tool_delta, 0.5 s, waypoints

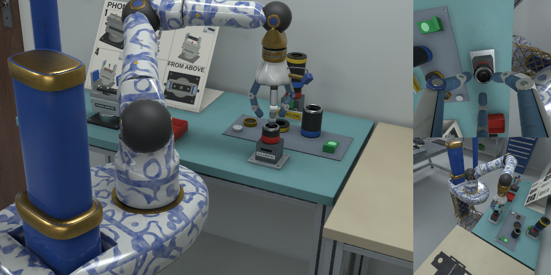R 178 639 1396, 3 100 0, -88 2 -47, 44, tips 0 -30 146, 25 15 146, -26 17 146. Base. Camera 1619, 1 45 89, 100 -2 0

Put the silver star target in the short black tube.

R426495489498499419490t500503500i500499501m502497500 B500500500
